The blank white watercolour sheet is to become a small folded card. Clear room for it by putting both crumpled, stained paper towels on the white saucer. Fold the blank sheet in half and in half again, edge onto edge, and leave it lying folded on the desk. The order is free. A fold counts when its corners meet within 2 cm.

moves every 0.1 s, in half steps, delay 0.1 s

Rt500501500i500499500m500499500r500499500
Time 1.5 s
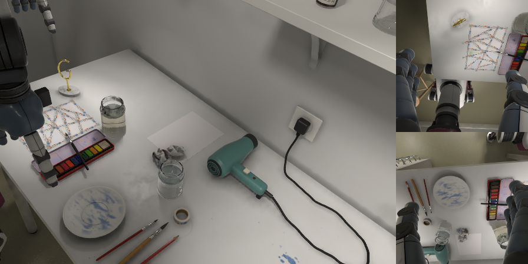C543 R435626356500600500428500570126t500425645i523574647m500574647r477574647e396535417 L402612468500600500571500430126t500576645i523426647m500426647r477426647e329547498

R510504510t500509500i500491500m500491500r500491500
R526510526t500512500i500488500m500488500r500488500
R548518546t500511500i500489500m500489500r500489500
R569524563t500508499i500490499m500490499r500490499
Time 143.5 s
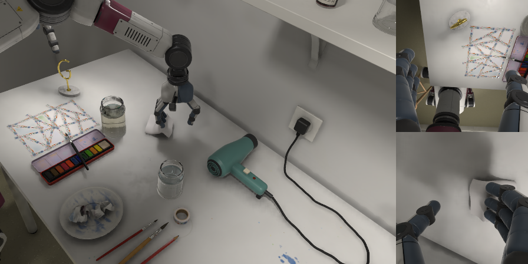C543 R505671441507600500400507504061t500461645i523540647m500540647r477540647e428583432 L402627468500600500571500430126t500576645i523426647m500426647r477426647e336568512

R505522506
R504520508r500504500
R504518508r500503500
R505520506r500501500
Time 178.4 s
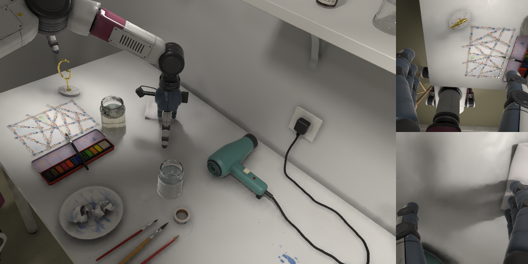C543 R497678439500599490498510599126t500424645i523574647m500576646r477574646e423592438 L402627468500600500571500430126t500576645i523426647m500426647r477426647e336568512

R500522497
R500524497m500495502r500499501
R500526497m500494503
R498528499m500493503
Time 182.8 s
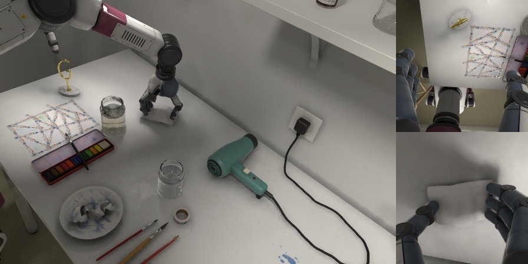C543 R491680460495600501404495526068t500457645i523542646m500542647r477542646e425589436 L402627468500600500571500430126t500576645i523426647m500426647r477426647e336568511

Rt500499500
hold
R500512500r500500501
R500516500
R500518500i500499501
R500518500
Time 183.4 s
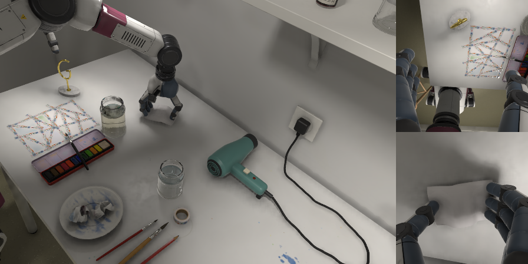C543 R491680460495600502404495526068t500457645i523543646m500542647r477542647e425590436 L402627467500600500571500430126t500576645i523426647m500426647r477426647e336568511

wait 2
Rt500504500i500495500m500496500r500496500
R501518498t500512500i500488500m500488500r500488500
hold
R501518498t500500501i500499500m500493500r500489499
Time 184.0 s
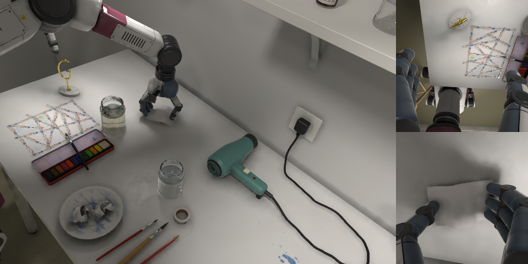C543 R491680460495600502404495526063t500458645i523542647m500539647r477539647e425590436 L402627468500600500571500430126t500576645i523426647m500426647r477426647e336568511

Rt500514498i500492499m500496499r500495498
R498520499t500527494i500484498m500491498r500489498
Rt500537489i500478497m500485497r500485497
Ri500478497m500484497r500484497
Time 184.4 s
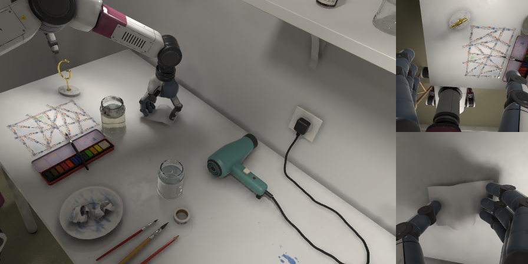C543 R491681460496600501404495526054t500463644i523539646m500535646r477533646e425590436 L402627468500600500571500430126t500576645i523426647m500426647r477426647e336568511

Rt500533489i500482497m500481497r500484497
Rt500529489i500484497m500480496r500484496
Rt500524492i500485498m500482497r500486498
Rt500518494i500487498m500484497r500490498
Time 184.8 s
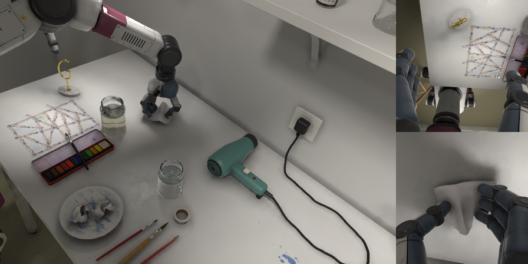C543 R491680460495600502404495526035t500478641i523529645m500531646r477524645e425590436 L402627467500600500571500430126t500576645i523426647m500426647r477426647e336568511

Rt500513497i500489499m500487498r500493499
Rt500507500i500492500m500489499r500495500
R502504501t500505500i500493500m500491499r500497500
R501506498t500495502i500502501m500500501r500506502
Rt500480502i500515500m500513500r500519501
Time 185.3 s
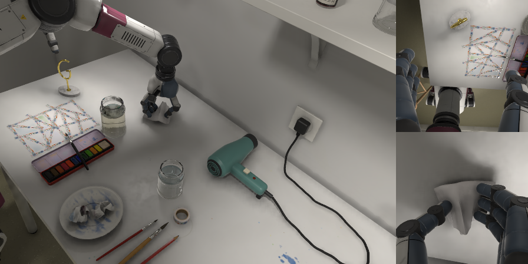C543 R491680460495600502404495526040t500474644i523529647m500532647r477526646e425589436 L402627468500600500571500430126t500576645i523426647m500426647r477426647e336568512

R498506499t500473501i500522500m500520500r500525501
R498504499t500473500i500520500m500519499r500524499
R500500500t500477499m500517499r500520499
R499496502t500491499m500512498r500513498
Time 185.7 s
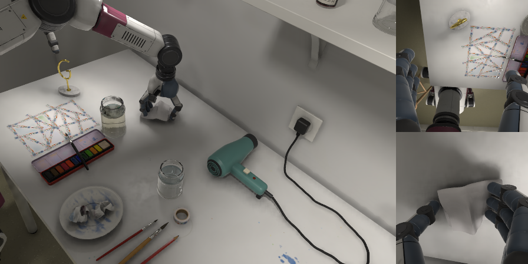C543 R491680460495600502404495526087t500447645i523550647m500552647r477552647e425589436 L402627468500600500571500430126t500576645i523426647m500426647r477426647e336568511

R499492502t500498500r500508499
R498492499498498499500t500502500m500499500
R500488497498496499500t500502500m500495501r500501500
R499482494500494497500r500498500
